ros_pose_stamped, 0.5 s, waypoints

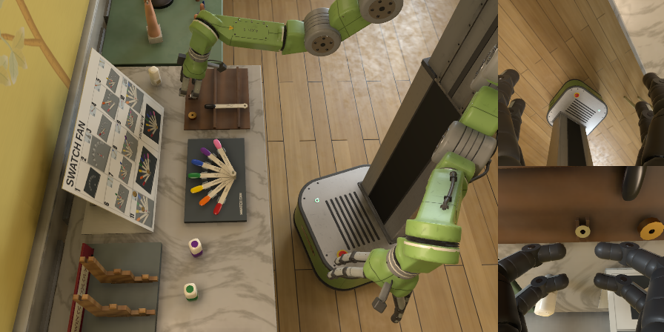R 577 -377 849, 29 -10 -95, 30 95 0, 26, tips 18 -21 130, 18 21 130, -18 21 131, -18 -21 131. L 386 396 1015, 16 -2 -99, 61 -79 11, 126, tips 18 74 147, 18 -74 147, -18 -74 147, -18 74 147. Base. Camera 704 535 1898, -18 -48 -86, -95 32 2
right_pose: {position: {x: 0.5774, y: -0.3769, z: 0.8494}, orientation: {x: 0.148, y: 0.977, z: -0.026, w: 0.154}}
right_gripper: {position: 0.0262}
right_thumb: {thumb_x: 0.0184, thumb_y: -0.0212, thumb_z: 0.1304}
right_index: {index_x: 0.0184, index_y: 0.0210, index_z: 0.1305}
right_middle: {middle_x: -0.0184, middle_y: 0.0210, middle_z: 0.1310}
right_ring: {ring_x: -0.0184, ring_y: -0.0213, ring_z: 0.1309}
left_pose: {position: {x: 0.3864, y: 0.3964, z: 1.0145}, orientation: {x: 0.942, y: 0.325, z: 0.074, w: 0.035}}
left_gripper: {position: 0.1261}
left_thumb: {thumb_x: 0.0184, thumb_y: 0.0740, thumb_z: 0.1466}
left_index: {index_x: 0.0184, index_y: -0.0741, index_z: 0.1465}
left_middle: {middle_x: -0.0184, middle_y: -0.0741, middle_z: 0.1465}
left_ring: {ring_x: -0.0184, ring_y: 0.0741, ring_z: 0.1465}
base: {forward: 0.0000, left: 0.0000, turn_left: 0.000}

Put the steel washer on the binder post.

right_pose: {position: {x: 0.5826, y: -0.3750, z: 0.8092}, orientation: {x: 0.150, y: 0.989, z: 0.000, w: -0.002}}
right_gripper: {position: 0.0258}
right_thumb: {thumb_x: 0.0184, thumb_y: -0.0211, thumb_z: 0.1304}
right_index: {index_x: 0.0184, index_y: 0.0208, index_z: 0.1304}
right_middle: {middle_x: -0.0184, middle_y: 0.0218, middle_z: 0.1309}
right_ring: {ring_x: -0.0184, ring_y: -0.0214, ring_z: 0.1308}
left_pose: {position: {x: 0.3862, y: 0.3963, z: 1.0147}, orientation: {x: 0.942, y: 0.325, z: 0.074, w: 0.036}}
